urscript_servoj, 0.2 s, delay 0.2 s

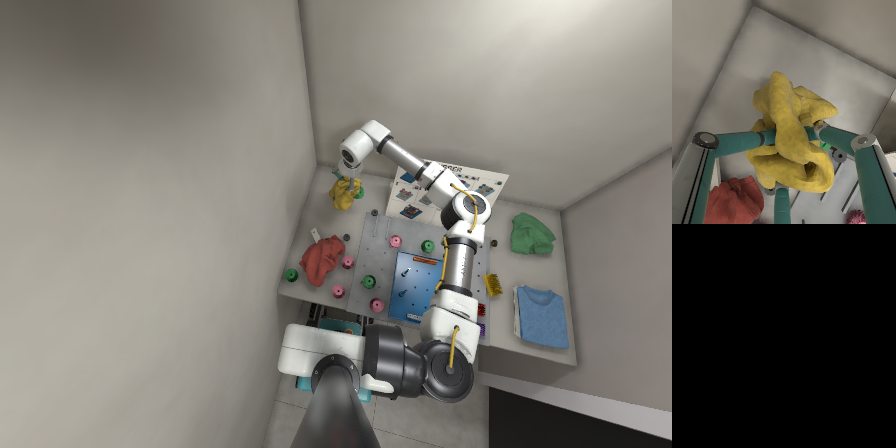R joints 87 16 -87 72 -101 80 -27, 634 65 996, 20 10 -97, -10 -99 -12, 8, tips 0 -5 198, 8 9 199, -13 5 199. Torso joints 418. Base. Camera 46 5 1920, 40 7 -92, 16 -99 0
servoj([1.5160, 0.2772, -1.5104, 1.2645, -1.7659, 1.3949, -0.4635])
rq_move(244)
set_thumb([0.000, -0.005, 0.198])
set_index([0.008, 0.009, 0.199])
set_middle([-0.013, 0.005, 0.199])
set_torso([0.418])
set_base([0.000, 0.000, 0.0000])

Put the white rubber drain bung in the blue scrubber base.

servoj([1.5261, 0.2635, -1.5253, 1.2661, -1.7576, 1.3940, -0.7118])
rq_move(202)
set_thumb([0.000, 0.021, 0.186])
set_index([-0.023, -0.013, 0.181])
set_middle([0.023, -0.013, 0.181])
